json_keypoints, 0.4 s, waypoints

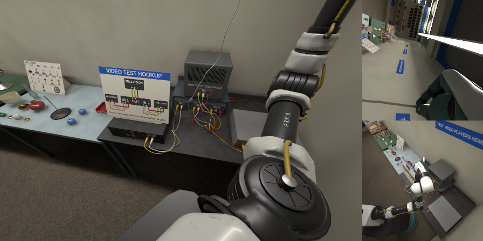R 385 -561 737, 92 -26 -29, 36 87 34, 0, tips 13 42 124, 17 52 126, 6 45 65, -10 42 58, -22 41 53. Base. Head -38 45. Camera 66 -57 669, 53 -43 -73, -62 -79 1
{"arm": {"points": [274.4, -529.3, 771.0, 381.3, -569.7, 733.2, 388.4, -552.3, 740.0], "thumb": [13.0, 42.3, 124.4], "index": [16.9, 52.2, 125.9], "middle": [6.3, 44.8, 65.3], "ring": [-10.0, 42.5, 58.1], "little": [-21.9, 41.4, 52.6]}, "base": [0.0, 0.0, 0.000], "head": [-0.667, 0.790]}

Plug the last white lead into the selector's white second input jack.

{"arm": {"points": [274.1, -529.3, 771.3, 381.0, -569.6, 733.3, 388.2, -552.2, 740.1], "thumb": [15.9, 50.6, 121.7], "index": [18.2, 42.7, 122.5], "middle": [6.3, 44.3, 65.7], "ring": [-10.0, 42.6, 58.0], "little": [-21.6, 41.5, 52.6]}, "base": [-0.1, 0.0, 0.000]}
